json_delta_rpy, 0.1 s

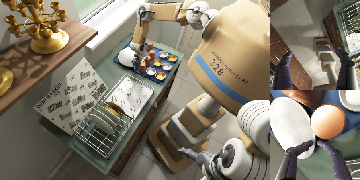R 158 -598 888, -6 -39 -92, 30 87 -39, 9, tips 0 -13 145, 0 13 146. L 440 172 1338, 0 0 -100, 0 -100 0, 126, tips 0 75 146, 0 -74 147. Base. Camera 614 93 1848, -30 -44 -85, -84 55 1

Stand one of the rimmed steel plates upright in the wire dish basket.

{"right": {"position": {"x": -1.2, "y": -1.6, "z": -1.0}, "grip": 0.08, "thumb": {"thumb_x": 0.0, "thumb_y": 1.3, "thumb_z": 1.0}, "index": {"index_x": 0.0, "index_y": -1.6, "index_z": 0.0}}}
